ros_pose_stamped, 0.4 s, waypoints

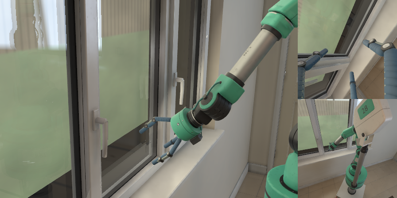R 588 -186 1218, 52 -54 -66, -84 -47 -28, 128. Camera 1000 962 1752, -31 -91 -28, -95 32 2
pose: {position: {x: 0.5878, y: -0.1859, z: 1.2182}, orientation: {x: 0.759, y: -0.505, z: 0.402, w: 0.086}}
gripper: {position: 0.1277}

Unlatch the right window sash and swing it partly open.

pose: {position: {x: 0.4816, y: -0.2816, z: 1.2050}, orientation: {x: 0.684, y: -0.640, z: 0.340, w: -0.088}}
